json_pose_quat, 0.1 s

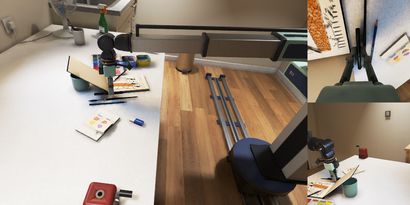R 1051 93 34, -6 20 -98, -31 93 21, 11. Camera 844 788 564, -1 -77 -63, -99 -7 9
{"arm": {"position": [1.051, 0.093, 0.034], "rotation": [0.015, 0.157, -0.982, -0.105], "gripper": 0.011}}

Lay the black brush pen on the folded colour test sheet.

{"arm": {"position": [1.051, 0.093, 0.058], "gripper": 0.000}}
